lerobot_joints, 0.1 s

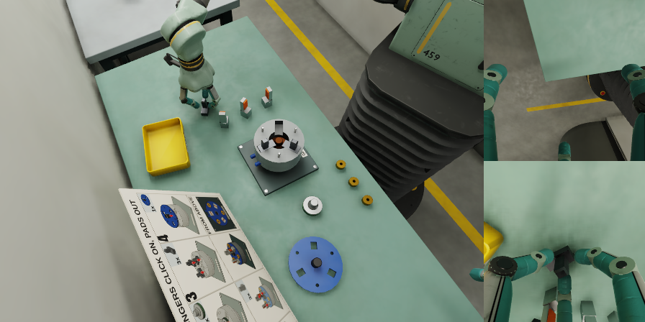R joints 103 69 -110 95 -116 99 15, 462 -457 35, 0 0 -100, -94 34 0, 30, tips 0 -23 147, 20 12 146, -20 12 147. L joints 121 49 -105 95 -111 120 -86, 487 303 218, 0 0 -100, 0 -100 0, 142, tips 0 82 147, 71 -41 147, -71 -41 147. Torso joints 279. Base. Camera 731 3 689, -28 -34 -90, -68 73 -6
{"right_j1.pos": 103.4, "right_j2.pos": 68.8, "right_j3.pos": -110.1, "right_j4.pos": 95.2, "right_j5.pos": -116.0, "right_j6.pos": 98.5, "right_j7.pos": 15.3, "right_grip.pos": 21, "right_thumb_x.pos": 0.0, "right_thumb_y.pos": -23.4, "right_thumb_z.pos": 146.8, "right_index_x.pos": 19.7, "right_index_y.pos": 11.5, "right_index_z.pos": 146.4, "right_middle_x.pos": -20.0, "right_middle_y.pos": 11.8, "right_middle_z.pos": 146.6, "left_j1.pos": 120.9, "left_j2.pos": 49.5, "left_j3.pos": -104.8, "left_j4.pos": 95.3, "left_j5.pos": -110.6, "left_j6.pos": 120.1, "left_j7.pos": -86.4, "left_grip.pos": 100, "left_thumb_x.pos": 0.0, "left_thumb_y.pos": 82.0, "left_thumb_z.pos": 146.6, "left_index_x.pos": 71.1, "left_index_y.pos": -41.0, "left_index_z.pos": 146.5, "left_middle_x.pos": -71.1, "left_middle_y.pos": -41.0, "left_middle_z.pos": 146.5, "t1.pos": 279.1, "forward.pos": 0.0, "left.pos": 0.0, "turn_left.pos": 0.0}

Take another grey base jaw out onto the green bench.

{"right_j1.pos": 105.6, "right_j2.pos": 68.8, "right_j3.pos": -110.0, "right_j4.pos": 95.5, "right_j5.pos": -116.3, "right_j6.pos": 101.3, "right_j7.pos": 14.3, "right_grip.pos": 22, "right_thumb_x.pos": 0.0, "right_thumb_y.pos": -23.7, "right_thumb_z.pos": 146.8, "right_index_x.pos": 20.0, "right_index_y.pos": 11.9, "right_index_z.pos": 146.5, "right_middle_x.pos": -19.6, "right_middle_y.pos": 11.9, "right_middle_z.pos": 146.6, "left_j1.pos": 120.9, "left_j2.pos": 49.5, "left_j3.pos": -104.8, "left_j4.pos": 95.3, "left_j5.pos": -110.6, "left_j6.pos": 120.1, "left_j7.pos": -86.4, "left_grip.pos": 100, "left_thumb_x.pos": 0.0, "left_thumb_y.pos": 82.0, "left_thumb_z.pos": 146.6, "left_index_x.pos": 71.1, "left_index_y.pos": -41.0, "left_index_z.pos": 146.5, "left_middle_x.pos": -71.1, "left_middle_y.pos": -41.0, "left_middle_z.pos": 146.5, "t1.pos": 279.1, "forward.pos": 0.1, "left.pos": 0.0, "turn_left.pos": 0.0}
